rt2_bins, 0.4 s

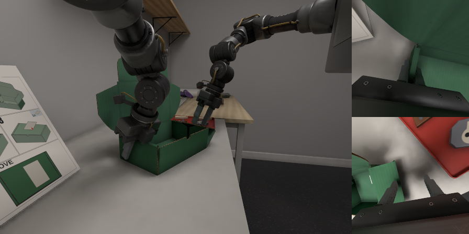R 507 -169 863, 32 20 -93, -16 -95 -26, 68. L 591 154 828, 46 -5 -89, -17 -99 -4, 10. Base. Camera 226 538 1052, 47 -85 -22, -87 -49 1

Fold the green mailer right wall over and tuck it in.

0 141 149 139 152 106 120 92 128 128 128 128 128 128 242 128 128 128
